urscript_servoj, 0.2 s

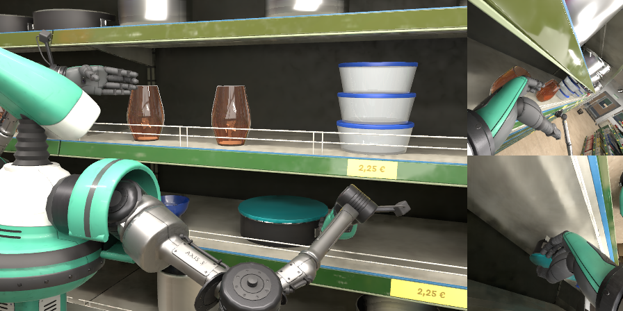R joints -37 61 61 99 -69 60 -42, 456 -547 102, 92 35 15, 13 9 -99, 26, tips 15 26 124, 21 67 126, 4 67 125, -13 68 122, -28 70 109. L joints 86 43 -25 126 95 -59 106, 305 -7 428, -26 -96 -12, -96 26 -3, 96, tips 15 12 123, 21 -106 124, 4 -106 125, -13 -107 122, -28 -104 102. Torso joints 291. Camera -651 -717 424, 91 37 -17, 38 -93 0
servoj([-0.6387, 1.0669, 1.0697, 1.7264, -1.2123, 1.0537, -0.7298]) # right
rq_move(186) # right
set_thumb([0.015, 0.026, 0.124]) # right
set_index([0.021, 0.067, 0.126]) # right
set_middle([0.004, 0.067, 0.125]) # right
set_ring([-0.013, 0.068, 0.122]) # right
set_little([-0.028, 0.070, 0.109]) # right
servoj([1.4983, 0.7540, -0.4386, 2.1924, 1.6503, -1.0319, 1.8456]) # left
rq_move(0) # left
set_thumb([0.015, 0.012, 0.123]) # left
set_index([0.021, -0.106, 0.124]) # left
set_middle([0.004, -0.106, 0.125]) # left
set_ring([-0.013, -0.107, 0.122]) # left
set_little([-0.028, -0.104, 0.102]) # left
set_torso([0.291])

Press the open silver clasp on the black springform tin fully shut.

servoj([-0.6544, 0.9807, 1.1155, 1.8150, -1.2346, 1.0515, -0.6847]) # right
set_ring([-0.012, 0.068, 0.121]) # right
servoj([1.4981, 0.7534, -0.4397, 2.1914, 1.6493, -1.0319, 1.8452]) # left
